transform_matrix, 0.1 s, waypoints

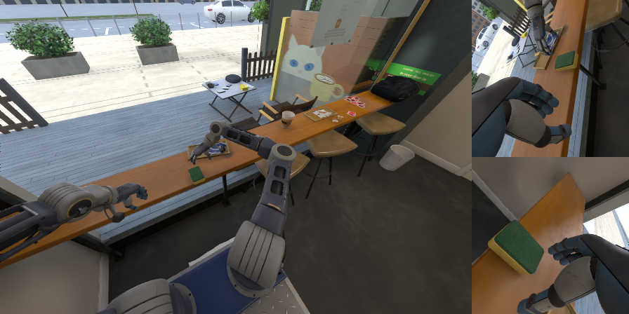R 736 -155 85, 9 3 -100, 11 99 4, 75, tips 12 -4 105, 18 83 105, 3 83 105, -10 83 102. L 540 132 197, 0 0 -100, -75 67 0, 28, tips 12 -19 104, 18 -60 105, 3 -59 105, -10 -60 102. Head -28 46. Camera 133 -39 713, 61 -33 -72, -48 -88 0
right matrix: -0.990 0.107 0.087 0.736 0.109 0.994 0.027 -0.155 -0.084 0.036 -0.996 0.085; gripper: 0.075; thumb: 0.012 -0.004 0.105; index: 0.018 0.083 0.105; middle: 0.003 0.083 0.105; ring: -0.010 0.083 0.102
left matrix: -0.667 -0.745 -0.001 0.540 -0.745 0.667 -0.001 0.132 0.002 0.000 -1.000 0.197; gripper: 0.028; thumb: 0.012 -0.019 0.104; index: 0.018 -0.060 0.105; middle: 0.003 -0.059 0.105; ring: -0.010 -0.060 0.102
head: -0.497 0.797

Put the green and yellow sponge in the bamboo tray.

right matrix: -0.995 0.028 0.096 0.711 0.032 0.999 0.038 -0.122 -0.094 0.041 -0.995 0.091
left matrix: -0.662 -0.749 -0.001 0.540 -0.749 0.662 -0.001 0.132 0.002 0.000 -1.000 0.196; gripper: 0.029; middle: 0.003 -0.060 0.106
head: -0.494 0.796
